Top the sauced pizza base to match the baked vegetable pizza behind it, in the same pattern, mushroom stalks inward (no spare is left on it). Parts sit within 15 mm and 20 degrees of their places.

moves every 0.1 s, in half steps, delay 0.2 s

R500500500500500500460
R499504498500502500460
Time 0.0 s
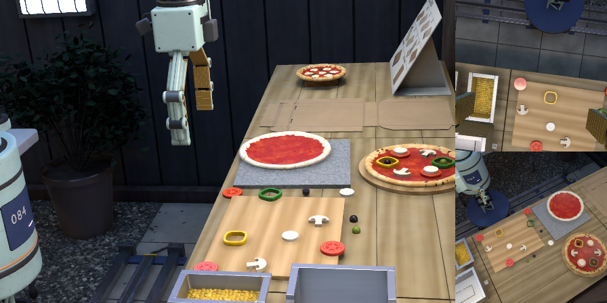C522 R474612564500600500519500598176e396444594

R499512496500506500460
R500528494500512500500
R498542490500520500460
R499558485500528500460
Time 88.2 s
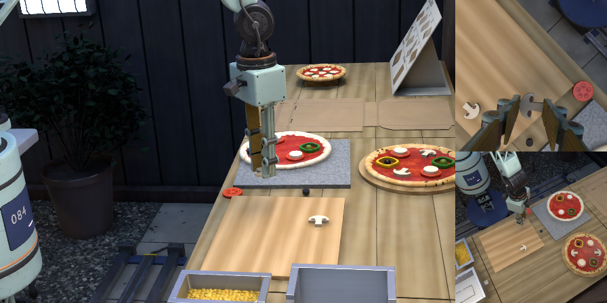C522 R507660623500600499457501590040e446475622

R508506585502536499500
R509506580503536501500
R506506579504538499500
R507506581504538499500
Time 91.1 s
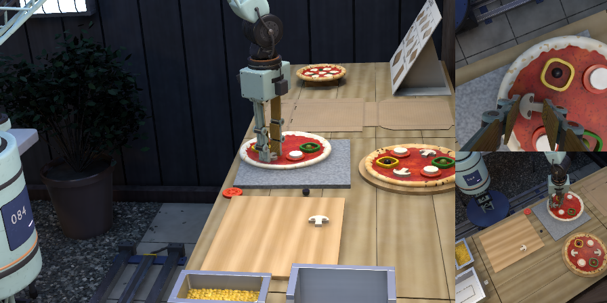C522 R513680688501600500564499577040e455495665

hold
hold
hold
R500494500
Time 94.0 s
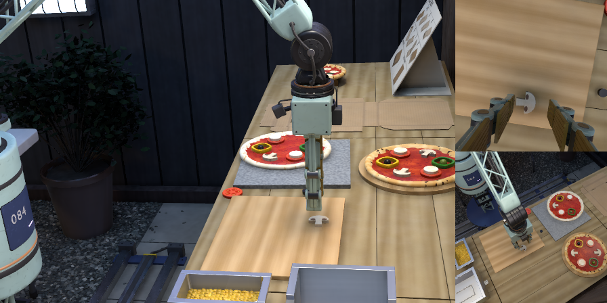C522 R534671597499600502516498599060e463494604

hold
hold
hold
hold
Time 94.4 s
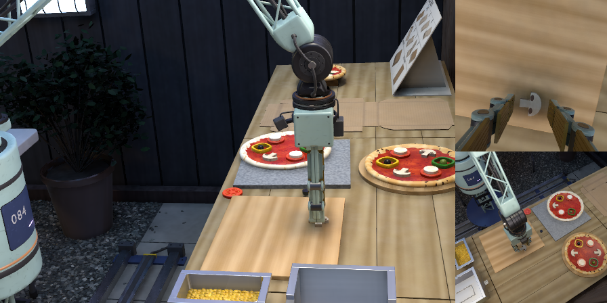C522 R535676596500600501514499599060e465497603

R503508501
R504516500
R506522498
R503522497
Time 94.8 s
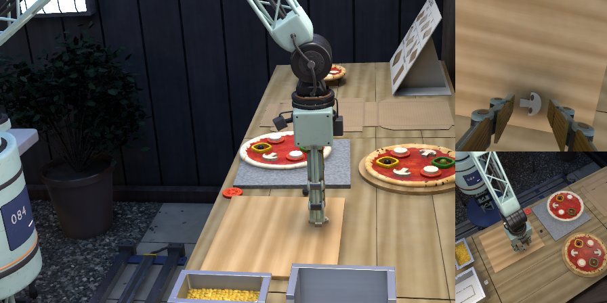C522 R535676596501600500514500599060e465497604

R502518499500500500500
R501516502
hold
R500502500
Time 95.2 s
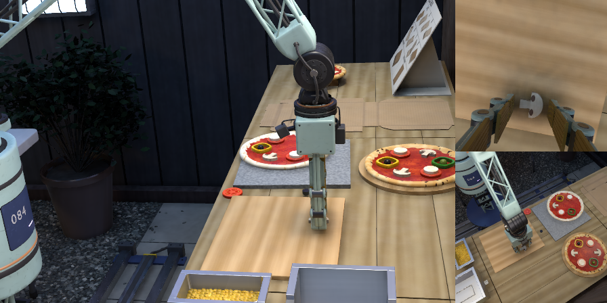C522 R536681595500600500514500599060e467501603

hold
R500502500500500500477
hold
hold
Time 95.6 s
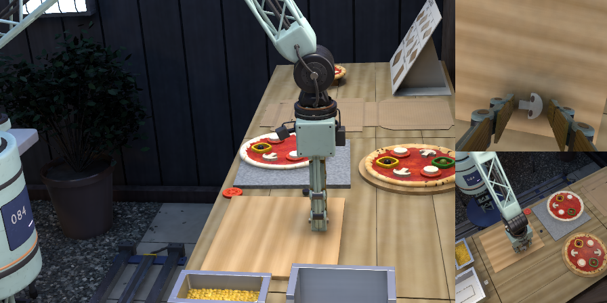C522 R536682596500600500514500599060e468501603

hold
hold
hold
R500502500500500500496
hold
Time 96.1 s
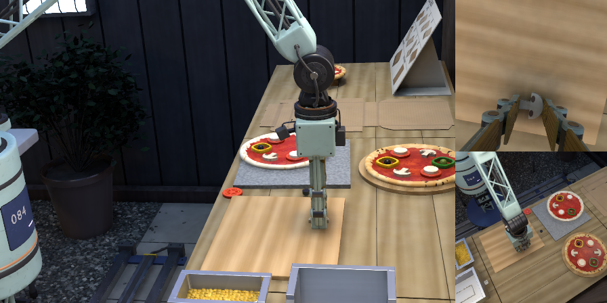C522 R536682596500600500514500599040e468501603

hold
R500496500
R498488501
R498476501
R498466505
R498458518501504502500
R499452532501508502500
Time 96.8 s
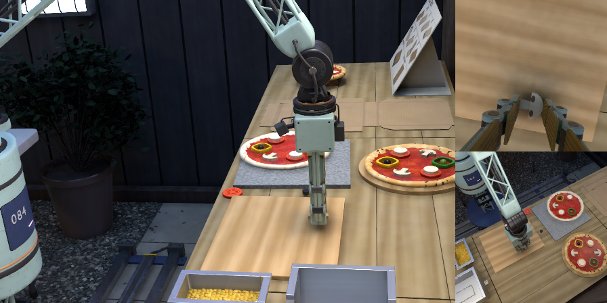C522 R536679596501600500514500599040e466499603

R499452556501510502500
R499458577500510500500
R501464594498510501500
R502470602501512502500
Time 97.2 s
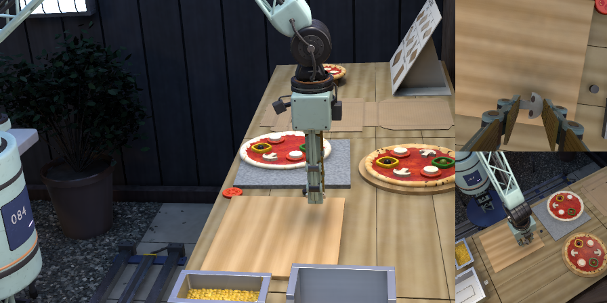C522 R535668605501600501520499598040e462493608

R501474604501512502500
R495476602503512501500
R496484604503512501500
R499490605503512501500
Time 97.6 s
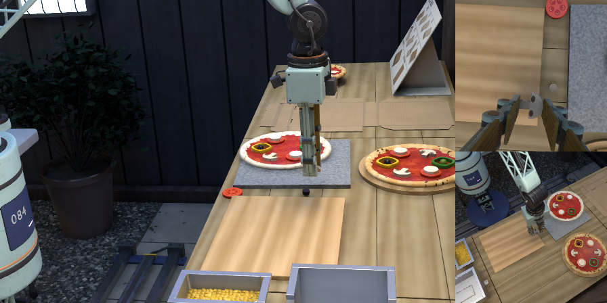C522 R535662627501600499529501596040e459488622

R499494605503512501500
R499492605504512499500
R501496606504514499500
R501500606503514501500
